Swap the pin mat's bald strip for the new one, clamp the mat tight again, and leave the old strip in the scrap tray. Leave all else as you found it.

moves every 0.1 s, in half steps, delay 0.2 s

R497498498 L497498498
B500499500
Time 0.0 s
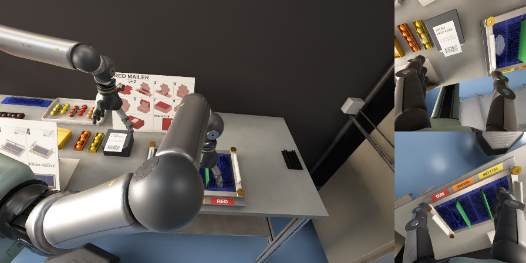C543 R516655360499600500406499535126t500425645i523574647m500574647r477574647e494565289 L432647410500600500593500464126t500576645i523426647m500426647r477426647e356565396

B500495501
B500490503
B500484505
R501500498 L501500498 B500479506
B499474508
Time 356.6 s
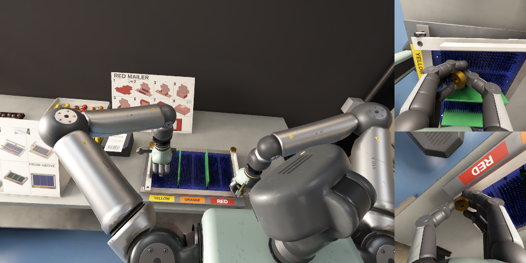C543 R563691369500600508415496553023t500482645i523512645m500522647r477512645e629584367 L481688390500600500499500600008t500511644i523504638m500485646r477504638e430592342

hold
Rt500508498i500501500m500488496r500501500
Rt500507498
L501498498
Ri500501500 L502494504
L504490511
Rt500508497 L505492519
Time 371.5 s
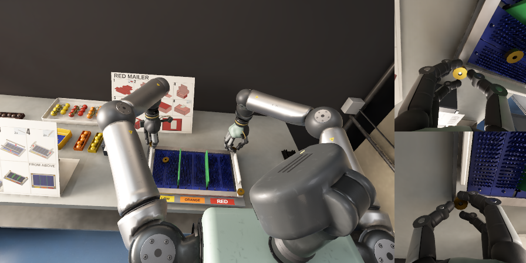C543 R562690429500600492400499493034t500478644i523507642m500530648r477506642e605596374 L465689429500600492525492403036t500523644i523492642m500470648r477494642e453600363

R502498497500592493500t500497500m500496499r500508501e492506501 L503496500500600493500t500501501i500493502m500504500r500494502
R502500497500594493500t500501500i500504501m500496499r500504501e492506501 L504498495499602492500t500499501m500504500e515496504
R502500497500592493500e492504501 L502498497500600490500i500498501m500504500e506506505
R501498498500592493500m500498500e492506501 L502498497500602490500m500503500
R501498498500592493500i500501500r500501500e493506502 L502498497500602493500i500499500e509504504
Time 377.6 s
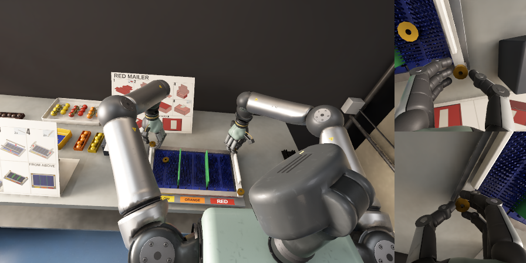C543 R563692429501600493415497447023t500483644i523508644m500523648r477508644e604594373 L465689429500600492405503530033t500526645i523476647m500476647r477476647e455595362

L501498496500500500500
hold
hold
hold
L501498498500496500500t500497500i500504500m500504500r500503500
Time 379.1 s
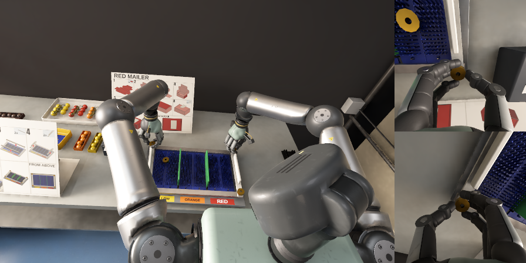C543 R562692429501600493415497447023t500483644i523508644m500523648r477508644e604594373 L464690429500600493400501502022t500515643i523495641m500476647r477495641e453599362

L510496497501398508500t500478488i500495503m500525492r500498502e510504507
L508496499501398508500t500482491i500493503m500523493r500496502e511504509
L508498499501396508500t500485494i500494503m500521495r500495503e511504509
L509498502500400510500t500487495m500519495r500495503e514504508
L507498500500398510500t500488496i500498501m500522494r500496502e516502509
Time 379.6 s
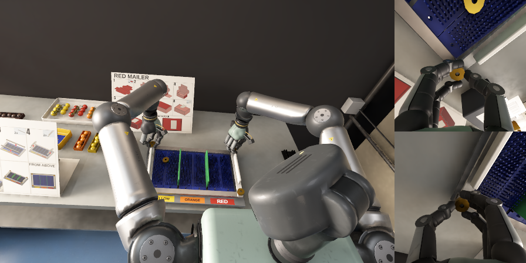C543 R562692429501600493415497447023t500482644i523508644m500523648r477508644e604594373 L464690428501600493440495420022t500515643i523496642m500475647r477498641e451600362

L507498500501398508500t500488495m500518495r500496501
L504498501501396508500t500490496i500498500m500515496r500496501e510508507
L504498501500396507500t500491496i500497500m500513496r500496501e512504507
L504498501500404507500t500492497i500497501m500515496
L503500500501442506500t500490497
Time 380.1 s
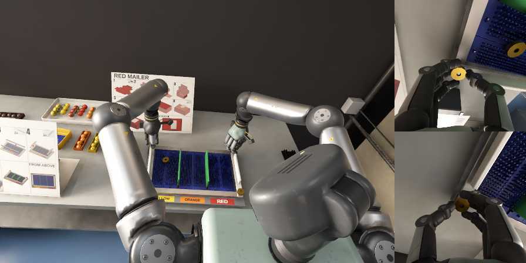C543 R562692429500600493415497447023t500482644i523508644m500523648r477508644e604594373 L465690428500600494523494403023t500518644i523493644m500477647r477493644e451601362

Lt500486495i500501500m500516495r500501500
L504498498500496500500t500485494i500502499m500516495r500502499
Lt500484494i500503499m500517495r500503499
Lt500489496i500502500m500513496r500502500
L500498500500504500500t500496499i500499500m500505499r500499500
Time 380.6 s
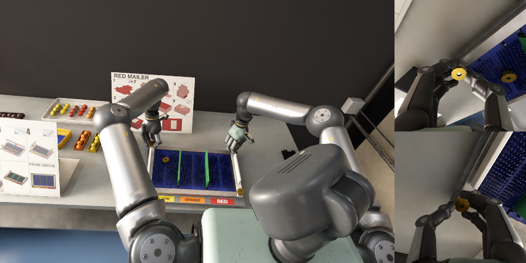C543 R562692429500600493415497447023t500482644i523508644m500523648r477508644e604594373 L466690428500600493571496430023t500519645i523490644m500478647r477490644e451602362

L500498500500506500500t500501500i500498501m500501500r500498501
Rt500509498r500500501 L500496500501508498500t500501500i500497501m500499500r500497501
L500494500501516498500t500501500
L499492502501536498500i500497500m500499500r500497500
Rt500508497i500501501m500486495 L500490500500556497500t500502500i500496500m500497500r500496500e519484505
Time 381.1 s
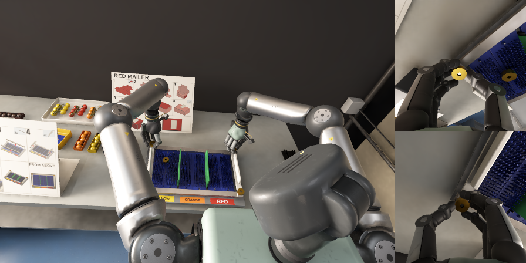C543 R562692429500600493415497447023t500483644i523508644m500523648r477508644e604594373 L465689429500600493569495428026t500521645i523490644m500477648r477490644e451602362

Rt500506498i500502501m500487495r500502500 L500492500499578494500t500504499i500490501m500495500r500490501e521484506
Rt500504498m500488496 L501494498500594493500t500504498i500490501m500497499r500490501e518482503
Rt500503499i500502501m500489497r500503501 L501498498500600493500i500491502m500500499r500491502
Rm500487496 L502498497500600493500t500501500m500502499
Rt500507498i500499500m500486496r500499500 L502498497500600493500i500497501r500497501
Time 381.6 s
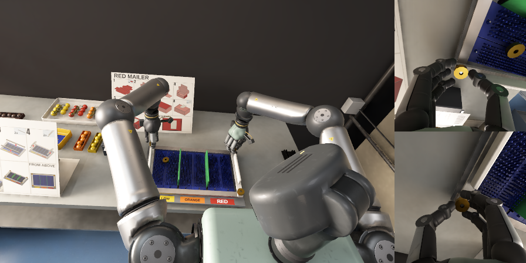C543 R562692429500600493415497447023t500482645i523509644m500523647r477510644e604594373 L465688429500600494515494401035t500526645i523482645m500473648r477482645e453597362

Rt500509497 L502498497500602493500t500499501i500498500m500502500
L502498497500600493500e508508509
L502498497500600493500r500499500
Rt500507498 L502498497500600493500e508508509
Rm500487496 L502498497499600494500e510508507
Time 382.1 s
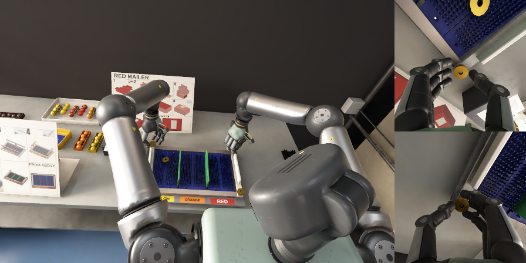C543 R562692429500600493415497447023t500482644i523509645m500523648r477510645e604594373 L465688429500600494428496431033t500526645i523476646m500475647r477477647e454594362

Rt500506498i500501500 L504500495499600494500e508506506
Rr500501500 L504500495500596493500
Rt500505499 L501504496499574494500e508506506
L501506496500546497500
Rt500506498 L502504497501522498500
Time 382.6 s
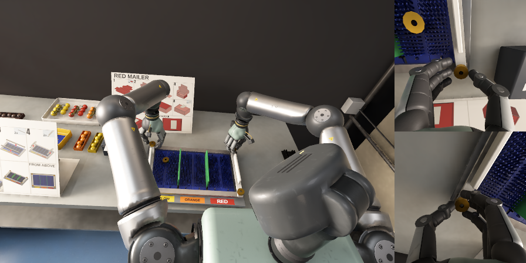C543 R562692429500600493415496447023t500482644i523509645m500523648r477510645e604594373 L466689429500600494402502519033t500526645i523476646m500476647r477476647e454594361

hold
L502498497500500500500
hold
L501498498t500498500i500501500m500502500r500502500
L501498498500496500500t500495500i500505500m500506500r500505500
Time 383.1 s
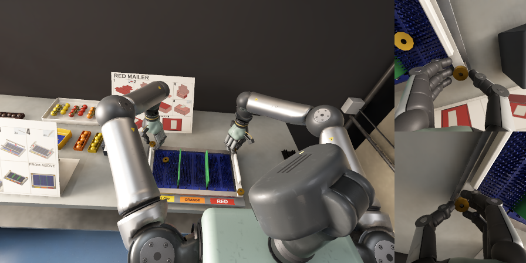C543 R562692429500600493415497447023t500482645i523510645m500523648r477510645e604594373 L465690429500600494408503540033t500526645i523476646m500476647r477476647e454594361

L501498498499492502500t500495500
Rt500507498i500499500m500486495r500499500 L500498497499490502500t500495500i500505500m500506500r500505500
L498498499502490501500t500500499i500505500m500500499r500505500
L498498499502486501500t500493497i500502499m500506498r500503499
L498498496500476503500t500479491i500509497m500514495r500509497
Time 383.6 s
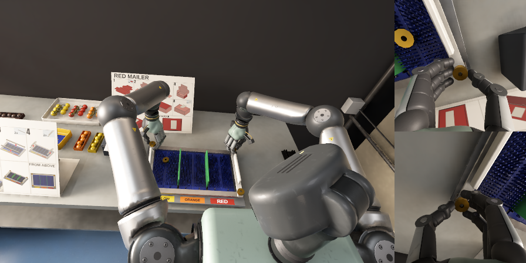C543 R562692429500600493415497447023t500482645i523510645m500523648r477510645e604594373 L465690429500600493407503537027t500523645i523480646m500479647r477480647e455595362

Rt500506498m500487496 L498498496500456503500t500467483i500515494m500522492r500515493
Ri500501500m500488496r500501500 L501496496501436506500t500466480i500516493m500526490r500516493
L504496495500418507500t500468482i500512495m500529489r500512495
Rt500505499m500487496 L506496495500404507500t500472485i500504499m500531488r500504499
Rt500506498 L508496496501398508500t500476487i500496502m500529490r500499501e502516507
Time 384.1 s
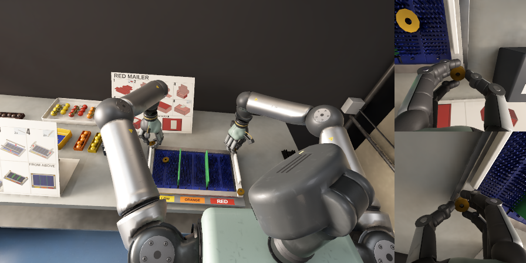C543 R562692429501600493415497447023t500482645i523509645m500522648r477510645e604594373 L464690429500600494400500502023t500515643i523494642m500475647r477495641e452597362

Rt500508498i500499500m500486496r500499500 L508496496501398508500t500479490i500493504m500524493r500496503e505506504
L508496499501398508500t500482492i500491505m500522494r500495503e509500504
L508498499501398508500t500484493m500521494r500495502
Rt500507498m500487496 L507498500501398508500t500486494m500520494r500496501e511504509
Rt500505498i500501500m500488496r500501500 L507498500500398507500t500487495i500498500m500518495r500496501e514500508
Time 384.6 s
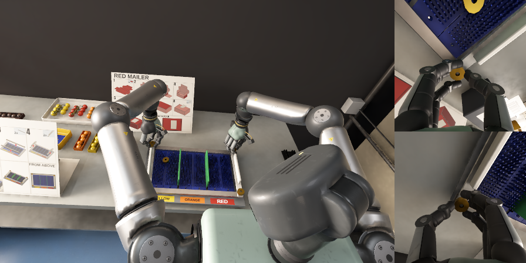C543 R562692429500600493415497447023t500481645i523509645m500522648r477510645e604595373 L464690428500600494440496420023t500515643i523494642m500475647r477497642e450600361

Rt500504499i500502501m500489497r500502501 L507498500500398507500t500488495m500519494r500497501e514500508
Rt500503499m500490497 L506498502500398507500t500489496
L504498501500398507500i500499500m500518495r500498501
Ri500501500 L504498501501406506500t500487495m500518495e504514505
Rr500501500 L503500500502442504500t500486494i500501500
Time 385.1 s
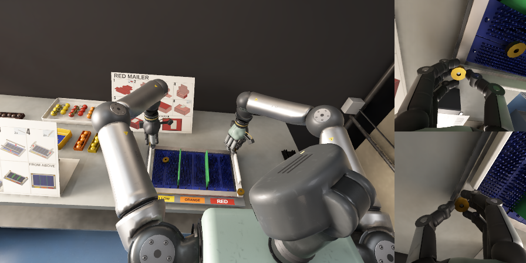C543 R562692429500600493415496447023t500481645i523510645m500522648r477511645e604594373 L465689428500600494533494406024t500518644i523490644m500477647r477492643e450601362

Ri500501500m500491497 L503498500500480503500
Rt500504499m500490497
Rt500505499m500489497
Rt500506498i500499499m500488496r500499499 Lt500490496i500499500m500513496
Ri500499500 Lt500497499m500505499
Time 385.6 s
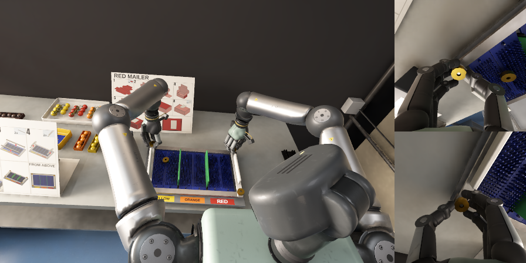C543 R562692429500600493415496447024t500481645i523511646m500522648r477512646e604595373 L466689428500600494571496430023t500518645i523491644m500477647r477491644e450602362

Rr500499500 L500498500500506500500t500501500m500499500
Rt500507498i500499500 L499496502500510500500r500499500
Rr500499500 L499494502501516498500i500499500m500499500r500498500
L500492500501536498500t500500499i500498500m500498500r500498500
Rt500506499m500489497 L500490500501558496500t500501499i500496500m500496500r500496500
Rt500505499r500501500 L502492501499578494500t500504499i500491501m500495499r500491501
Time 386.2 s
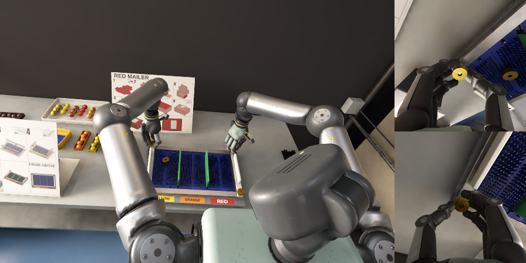C543 R562692429500600493415496447023t500482645i523510645m500523648r477511645e604594373 L465689429500600494566495425028t500521645i523490644m500476647r477490644e450602362

Rt500504499i500501501 L501496498501592496500t500504499i500490502m500498499r500490502
Rt500503499m500490497 L504498498502600494500i500491502m500501499r500491502e515484504
Rt500502499i500502500m500491497r500502501 L502498497500602493500t500502500i500494502m500503500r500494502
L502496497499602494500t500500501m500503500
Rt500502499m500492498 L502498497499600494500
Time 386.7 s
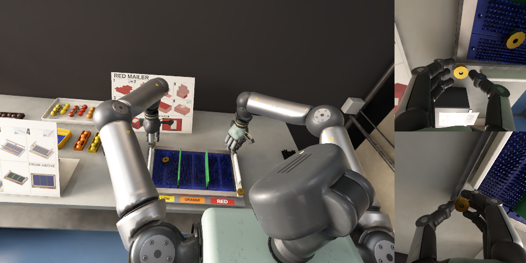C543 R562692429500600493415496447023t500482645i523511646m500523648r477511645e604594373 L465688429500600494507495400036t500526644i523481645m500472647r477481645e452598362

Rt500504499m500490497 L504498498500600493500i500499500r500499500
Rt500508498i500498500m500489497r500498500 L504496498500600493500t500499500i500499500r500499500e509500504
Rt500510497i500497499m500487496r500497499 L502498497499602494500
L501500496499600494500e508504506
Rt500508497m500488496 L502498497500600493500e504506505
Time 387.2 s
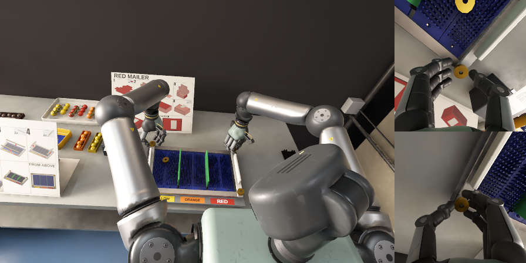C543 R562692429500600493415496447024t500481645i523512645m500522648r477512646e604595373 L465688429500600494416497446034t500526645i523477647m500475647r477476647e454594361

Rt500505498i500500501m500489497r500501500 L502500497500596493500e505508506
Rt500504499i500501501m500490497 L501504496501572496500
Rt500503499i500502501 L502506497500544497500e504516508
L502504497500522500500
Rt500503499r500501500
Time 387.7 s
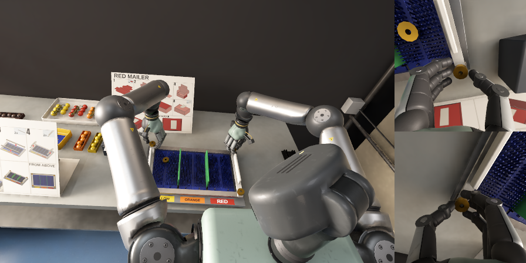C543 R562692429500600493415496447023t500482645i523510645m500523648r477511645e604594373 L465689429501600494405502531033t500526645i523476647m500475647r477476647e453594361

hold
Rt500504499m500489497 L502496497500500500500
Rt500506498i500499500r500499500
hold
L502498497500498500500t500497500i500503500m500503500r500503500
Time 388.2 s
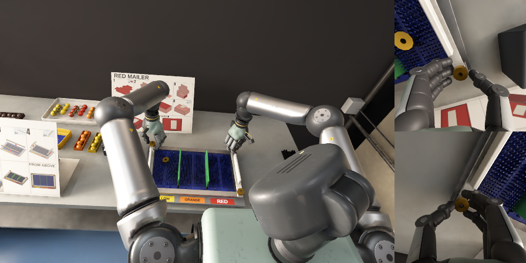C543 R562692429500600493415496447024t500481645i523511646m500522648r477512645e604594373 L465690429500600494408502540033t500526645i523476647m500475647r477476647e453596361

L501498498500494500500t500495500i500505500m500505500r500505500
Rm500490497 L498498499500492500500t500495500m500505500r500505500
Rt500505499 L500498497502492501500t500495500i500505500m500505500r500505500
Ri500501500r500501500 L500498497500488503500t500497499i500501500m500502500r500501500
Rt500504499 L500498497499484502500t500482493i500508497m500510497r500508497
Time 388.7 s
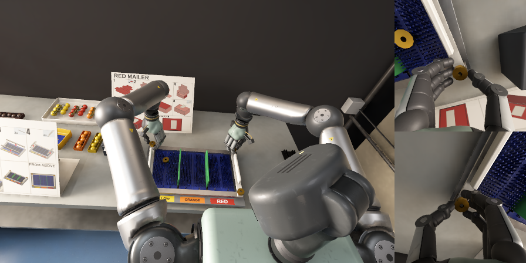C543 R562692429500600493415496447023t500481645i523510646m500522648r477511645e604594373 L465690429500600494407503538028t500523645i523479647m500478647r477479647e453596362

L500498497500472503500t500470484i500515494m500518493r500515494
Rt500503499m500491497 L500498497502450504500t500467481i500517493m500522491r500517493
L504498495502428504500t500472485i500511496r500511496
Rt500504499m500490497 L506496495501410506500t500475487m500527490
Rt500506498i500499500m500490497 L508496496500402507500t500479490i500500501m500527491r500500501e505514506
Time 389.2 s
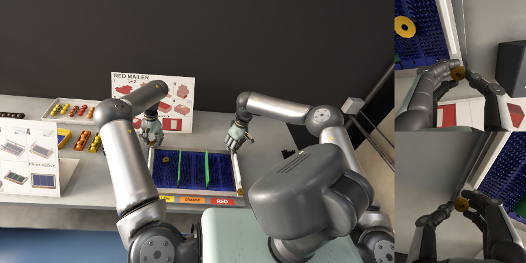C543 R562692429500600493415496447024t500481645i523511646m500522648r477512645e604594373 L464690429500600494402501519022t500516643i523491643m500477647r477491643e452598361

Rt500507498m500489497r500499500 L510496497500398507500t500482492i500497502m500522494r500497502e510506507
L508496499500398507500t500485493i500496502m500520494r500496502e511502506
L507496498501398508500t500486494i500496502m500518495r500496502e510504507
Rt500506498m500490497 L507496500501398508500t500489495i500495502m500516496r500495502e509500504
Rt500505498r500501500 L506498499502396507500t500490496m500517495
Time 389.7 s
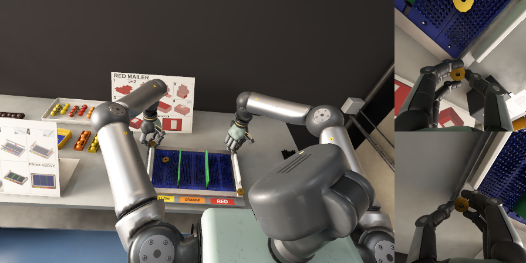C543 R562692429500600493415496447023t500481645i523510646m500522648r477511645e604594373 L464690428501600494430496429022t500516644i523496642m500476647r477496642e450600361

Rt500504499i500501500m500491497 L506498499501398506500i500496501r500497501e508504506
L506498499501396506500i500498501m500515496r500498501
L506498499500398507500t500487495m500516496e510508507
Rt500505499m500489497 L503498500500396507500t500486494i500501500r500501500
Rt500506498i500499500r500499500 L503498500501412506500e510504507
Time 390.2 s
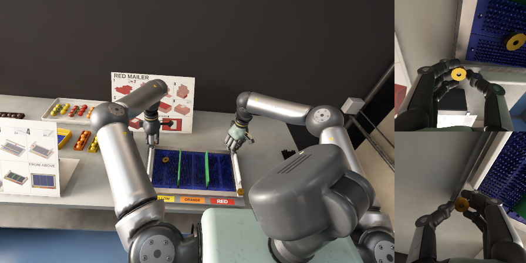C543 R562692429500600493415496447024t500481645i523511646m500523648r477511645e604595373 L465689428501600495509495401023t500518644i523491644m500478647r477492644e449601361

L503498500500454503500t500486495r500501500
Rt500505498m500490497 Lt500487495
Rt500504499 Lt500488495i500499500m500515495r500499500
Ri500501500r500501500 Lt500489496
Rt500503499 Lt500493498m500509498
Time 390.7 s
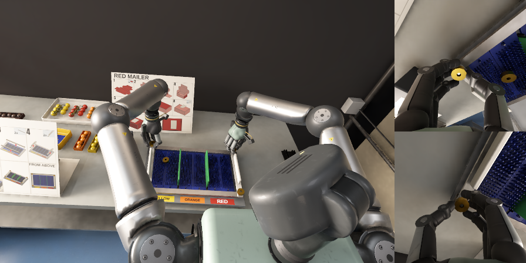C543 R562692429500600493415496447023t500482645i523510646m500523648r477511645e604595373 L466689429500600495571496430023t500518645i523491644m500478647r477492644e450601361

L500498500500504500500t500499500i500501500m500502500r500501500
L500496500500506500500t500500499i500501500m500499500r500500501
Rt500505498m500489497 L500494500500510500500t500500499i500499500r500499500
Rt500506498i500499500r500499500 L500494500501520498500t500500499m500499500
Rt500507498m500488497 L500492500500540497500i500498500m500498500r500498500
Rr500498500 L498490499500564497500t500502499i500495500m500495500r500495500
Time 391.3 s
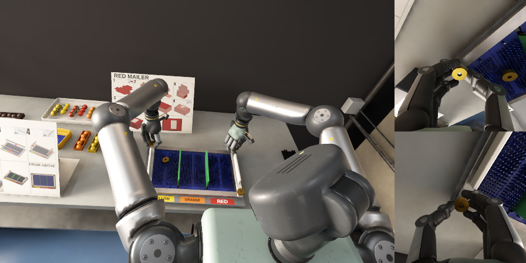C543 R562692429500600493415496447024t500481645i523511646m500522648r477512645e604595373 L465689429500600495569496428026t500521645i523491644m500477647r477491644e450601362

Rr500499500 L500492500501584496500t500504499i500489501r500489501e516482502
Rt500506499m500489497 L501496498499596494500t500504499i500489502m500498499r500488502e517480501
Rt500504499m500490497r500501500 L502498497499600494500i500491502m500501499
Rt500503499i500501500 L502498497499602494500t500501500r500494501
Rt500502499i500502500m500491497r500502500 L504496498500600493500i500497501m500502500r500497501
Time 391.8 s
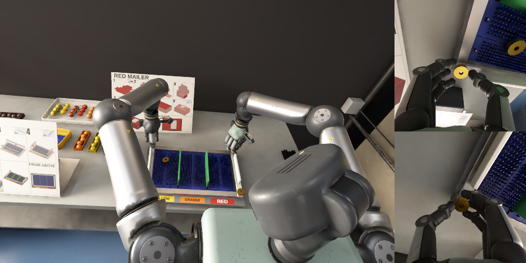C543 R562692429500600493415496447023t500482645i523510646m500523648r477510645e604594373 L465688429500600495511495401035t500526645i523482645m500473647r477482645e452597361

Rm500492498r500502501 L504498498500602493500t500499500e508500503
L502498497501600496500
Rt500505498i500499500m500490497r500500501 L501498496501600496500i500499500e505506506
Rt500507498m500489497r500498499 L502496497499602494500
Rt500508498i500498500 L502500497499600494500e508506506
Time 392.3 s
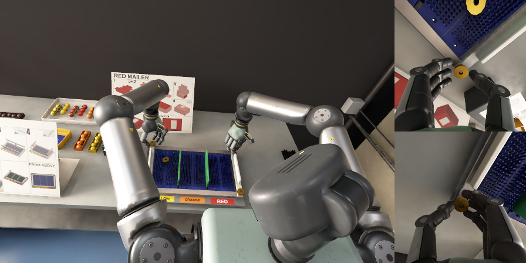C543 R562692429500600493415496447024t500481645i523512646m500522648r477512646e604594373 L465688429501600495431497428034t500527644i523477646m500475647r477476647e453594361

Rt500507498 L504498498501602496500e504510505
Rt500506498m500490497 L502502497501590496500
Rt500504498i500500499 L502506497499568494500
Rt500503499i500501500m500491498r500501501 L502506497500540497500e507510508
hold
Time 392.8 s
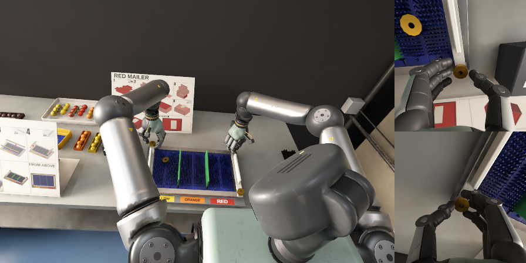C543 R562692429500600493415496447023t500482645i523510646m500523648r477511645e604594373 L465688429500600495401501516034t500526644i523476646m500475647r477476647e453594361

Rt500505498m500489497
Rt500506498r500499500 L502498497500500500500
hold
Rm500490497
Rt500505499 L501498496500498500500t500498500i500502500m500503500r500503500
L500498497500494500500t500495500i500505500m500505500r500505500
Rt500504499r500501500 L500498497500492503500t500496500m500505500r500505500
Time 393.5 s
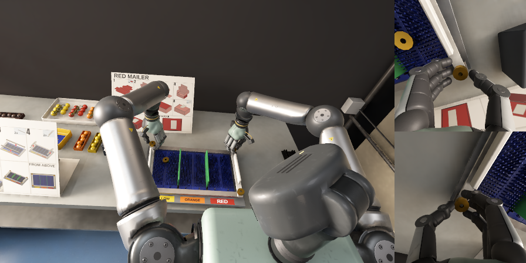C543 R562692429500600493415496447023t500481645i523511646m500522648r477511646e604594373 L465689429500600495409502540033t500526644i523476646m500475647r477476647e453595361

Rm500491497 L501498498500492503500t500496500i500504500m500501500r500505500
Rt500503499i500501500 L501498498500488500500t500496501i500504500r500504500
Rr500501500 L498498499500482500500t500491497i500504499m500507498r500505498
L498498499500472503500t500477490i500511496m500515495r500511495
Rt500504499m500490497 L500498497500450503500t500470483i500515493m500521492r500515493
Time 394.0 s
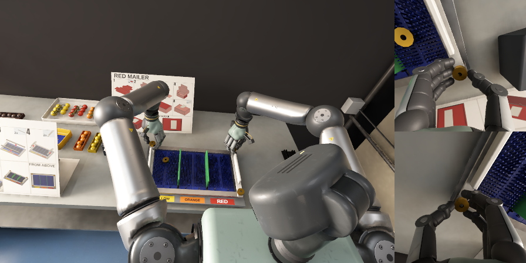C543 R562692429500600493415496447024t500481645i523511646m500522648r477512646e604594373 L465689429500600495406502535028t500523645i523481646m500477647r477482647e453595361

Rt500506498i500499500m500489497r500499500 L502496494502428504500t500477488i500510496m500519493r500510496
Rt500507498 L505496494501412506500t500481491i500504499m500521493r500504499
L506494495501404506500t500479491i500501501m500525492r500502501
Rm500490497 L508494496501398506500t500477488i500503500m500527491r500503500e505510506
Rt500505498 L508496496501398506500t500474487i500504499r500504499e508502506
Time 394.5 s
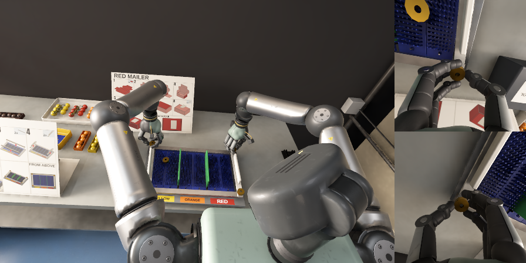C543 R562692429501600493415497447023t500481645i523511646m500522648r477512646e604594373 L464690429500600495402499479023t500516643i523494641m500475647r477496641e450599361

Rt500504499m500491498 L507496498500398507500m500528490r500504498e512500507
Ri500501500r500501500 L507496498500398507500t500476489i500501500m500526492r500501500
Rt500504499 L507494500501400506500t500480491i500499501m500521494r500498501e510504507
Rt500503499 L507494500501398506500t500483492i500497502m500519495r500496502e511498506
L507496500502398507500t500485493i500496502m500518495r500495502e512496507
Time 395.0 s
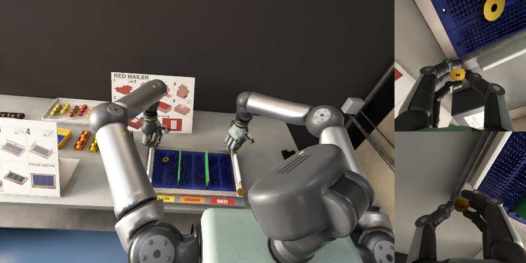C543 R562692429500600493415496447024t500481645i523511646m500522648r477511646e604595373 L464690428500600495462496408022t500516643i523496642m500476647r477500640e449601361

L506496502501396506500t500487495i500495502m500517496r500495502
Rt500504499m500491497 L506498502501396506500t500489496r500496502
Rt500505499 L505498504501414506500t500490496m500517495e505514506
L503498502502452504500t500490496m500516495r500498501
Li500499501m500514496r500498501
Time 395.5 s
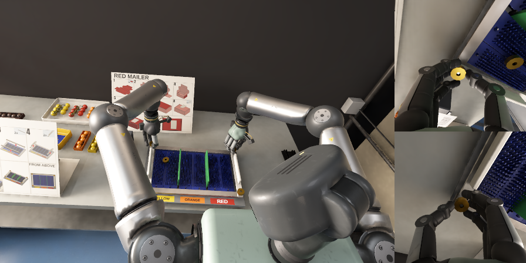C543 R562692429500600493415496447024t500481645i523512646m500522648r477512646e604595373 L465689428501600495555496416023t500518644i523492644m500477648r477494643e449602361

Lt500490497
Rt500503499 Li500499500
L501498498500500500500
hold
hold
